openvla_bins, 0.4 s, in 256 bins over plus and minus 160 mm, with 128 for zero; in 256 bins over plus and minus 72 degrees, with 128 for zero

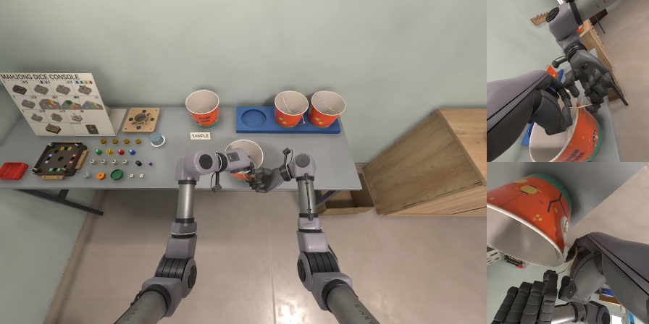R 11 59 712, -98 -6 -20, -20 62 76, 16, tips 15 25 108, 23 68 110, 5 44 74, -11 40 66, -27 37 60. L 3 30 721, 17 30 94, -90 43 3, 0, tips 14 -43 108, 21 -49 109, 5 -45 63, -12 -43 56, -28 -40 50. Base. Head 0 62. Camera 1596, 0 -47 -88

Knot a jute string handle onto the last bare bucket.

146 132 125 151 121 125 41 128 128 128 128 128 128 128 128 128 128 128 128 128 128 128 125 128 107 155 133 151 0 128 128 128 128 128 128 128 128 128 128 128 128 128 128 128 128 128 128 128 128
